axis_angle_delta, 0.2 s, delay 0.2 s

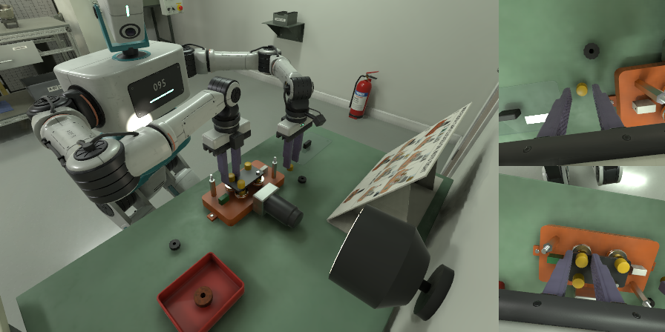R 392 -42 83, 0 0 -100, 29 96 0, 33. L 513 158 38, 0 0 -100, -29 -96 0, 38. Base. Camera 692 -508 575, -35 69 -64, 89 45 -1

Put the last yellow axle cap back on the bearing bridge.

right position: 0.0 0.0 0.1; gripper: 4.4
left position: 0.0 0.0 -1.5
base: 0.0 0.0 0.0
